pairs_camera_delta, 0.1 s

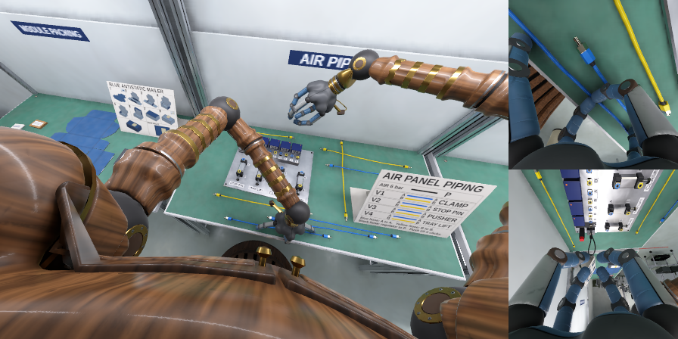R 176 -232 747, -57 31 76, -73 23 -64, 26, tips 0 -23 179, 23 0 178, 0 22 178, -23 0 178. L 150 290 835, 0 51 86, 5 -86 51, 0, tips 0 9 164, 132 0 167, 0 -8 164, -133 0 167. Base. Camera 871, 0 -50 -86

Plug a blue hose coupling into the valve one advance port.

R: position x=+0 y=+0 z=+0 grip=+1 thumb thumb_x=+0 thumb_y=+0 thumb_z=+0 index index_x=+0 index_y=+0 index_z=+0 middle middle_x=+0 middle_y=+0 middle_z=+0 ring ring_x=+0 ring_y=+0 ring_z=+0 | L: position x=+0 y=+0 z=-1 thumb thumb_x=+0 thumb_y=-19 thumb_z=-18 index index_x=-7 index_y=+0 index_z=+5 middle middle_x=+0 middle_y=+29 middle_z=-28 ring ring_x=+8 ring_y=+0 ring_z=+5 | base forward=+0 left=+0 turn_left=+0.0
